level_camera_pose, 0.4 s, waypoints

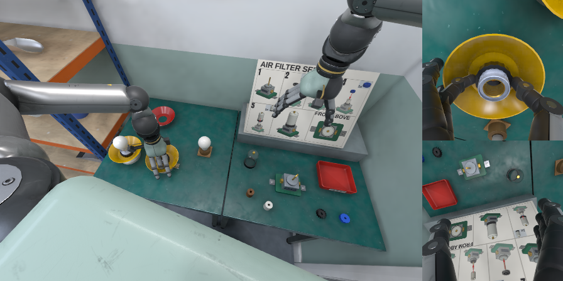R 272 385 359, 0 100 0, -93 0 37, 126, tips 0 -75 145, 23 74 147, 0 74 147, -23 74 147. L -206 645 353, 0 100 0, -21 0 98, 51, tips 0 37 145, 23 -78 145, 0 -32 146, -23 -78 145. Base. Camera 1498, 0 82 57, 100 0 0
R568596340500600500407500537126t500500500i500500500m500500500r500500500 L449661338500600500479500598051t500500500i500500500m500500500r500500500 B500500500

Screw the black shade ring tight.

L449661338500600500543500590037t500490499m500513498
